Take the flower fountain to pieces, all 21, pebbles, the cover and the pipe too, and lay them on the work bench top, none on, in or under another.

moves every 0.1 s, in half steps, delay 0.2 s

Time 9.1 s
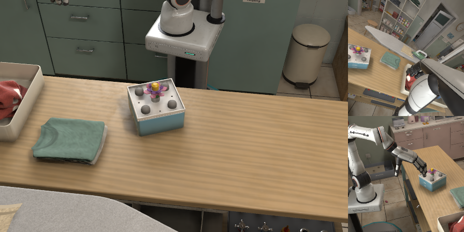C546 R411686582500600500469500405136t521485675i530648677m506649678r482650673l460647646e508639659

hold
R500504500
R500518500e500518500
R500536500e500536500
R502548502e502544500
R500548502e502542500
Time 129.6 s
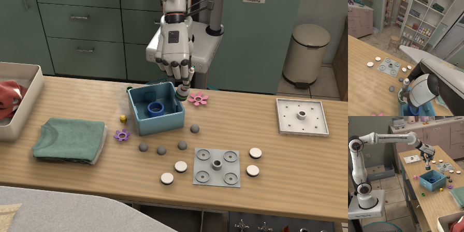C546 R513729511518598498483501401004t521548676i523582678m509563590r486560580l469559572e501655648

R581550492502500522500
R587556492502500524500
R591558492504502524500
R593558493504502524500
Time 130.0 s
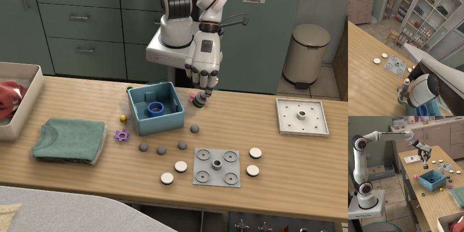C546 R531738509499600501481501402004t521548676i523582678m509564590r486560579l469559572e505656641

R583552494502500522500
R571546495502500522500
R555538494506500527500
R541530493508500533500
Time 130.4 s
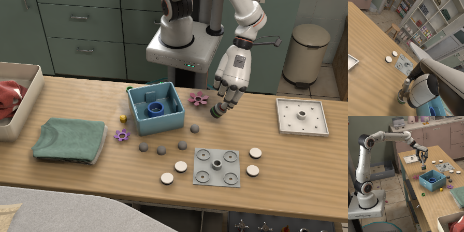C546 R549750507481598504480500402004t521548676i523582678m509564590r486560579l469559572e516661627

R532526494507500537500
R530526496507500539500
R528528496507498539500
R526530496509498539500
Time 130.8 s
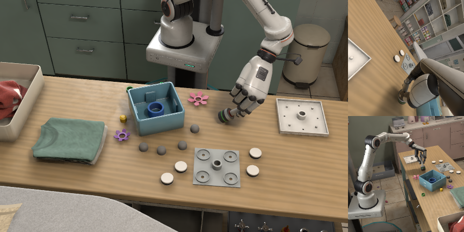C546 R558757505459591509479500402004t521548676i523582678m509564590r486560579l469559572e529670616

R522530498509500539500
R520534497509500539500
R516536497507500539500
R514534499507500537500t501513497i502487496
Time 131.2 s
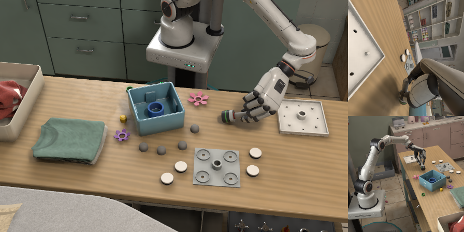C546 R563763505435575514480500402004t521548676i523582678m509564590r486560579l469559572e543683606

R508522501506500525500t501504499i501496499
Rt500499500i500501500
R496498502t500499500
Rt500498500i499502500
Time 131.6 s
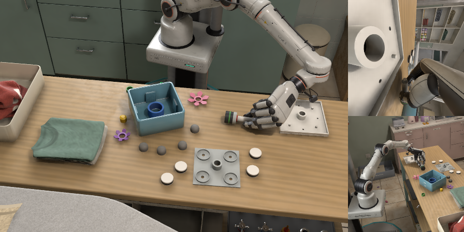C546 R566769504419556517479500402005t521547676i523582678m509564590r486560579l469559572e554699600

Rt500498500i499502500
Rt500494500i499507500m500499502r500499502l500499502
Rt500490500i499512499m500501505r500496504
Rt500493500m500500507r500498508l501497507
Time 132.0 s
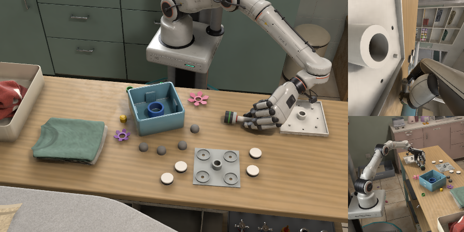C546 R566769504419556517479500402009t521545677i522584679m509564589r486560579l469559572e554699599

Rt500497500m500496508r500499506l501499504
Rm500498509r500500504l501498508
Rr500500503
Rm500501505r500500503l501499505
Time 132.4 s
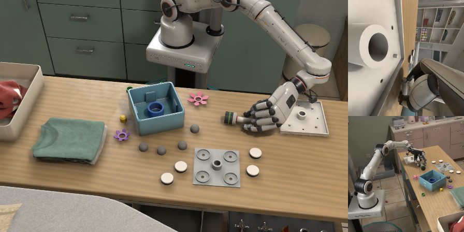C546 R566769504419556517479500402022t521536676i521596678m509563597r486558587l469557578e554699599

Rr500500503
Rm499500502r500500503
Rr500500503l500500501
hold
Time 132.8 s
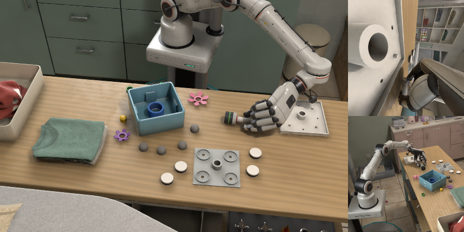C546 R566769504419556517479500402021t521537677i521597678m509562604r486557591l470555584e554699599

Rm500500501
hold
R498496500
R496496500
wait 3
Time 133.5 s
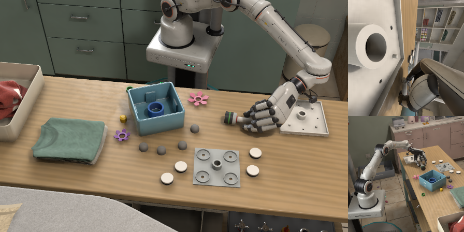C546 R565768504419556517479500402021t521537677i521597678m509561605r486557593l469555585e554699599

R500484502
R500468502
R498456502
R498456504
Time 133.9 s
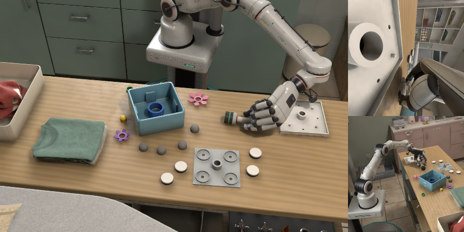C546 R565766504419556517480500402021t521537677i521597678m509561605r486557593l469555585e553699599

R498468502
hold
hold
hold
